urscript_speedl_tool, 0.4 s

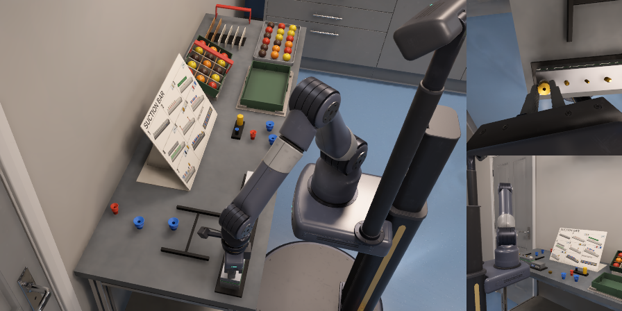R 47 1128 685, -1 100 0, 0 0 100, 23. Base. Camera 1213, 3 71 71, 100 -5 0

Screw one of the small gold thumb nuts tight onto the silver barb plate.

speedl(in_tool([0.003, 0.001, 0.001, 0.00, -0.01, 2.05]), a=5)
rq_move(224)
set_base([0.000, 0.000, 0.000])
